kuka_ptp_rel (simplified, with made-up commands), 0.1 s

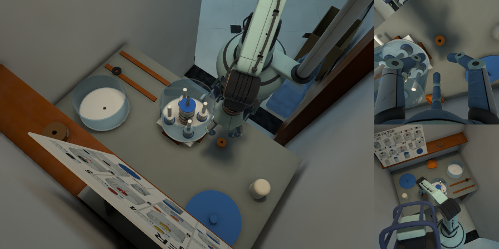R joints -18 -2 118 -5 54 -13, 343 104 138, 0 -1 -100, 84 54 -1, 51, tips 0 -34 147, 28 17 147, -28 17 147. Torso joints 155. Base. Camera 713 192 916, -36 -22 -91, -62 79 6

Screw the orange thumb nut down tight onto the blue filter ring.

PTP_REL {A1 -0.53, A2 1.66, A3 1.75, A4 -0.47, A5 -3.48, A6 -1.12}
GRIP(52.2)
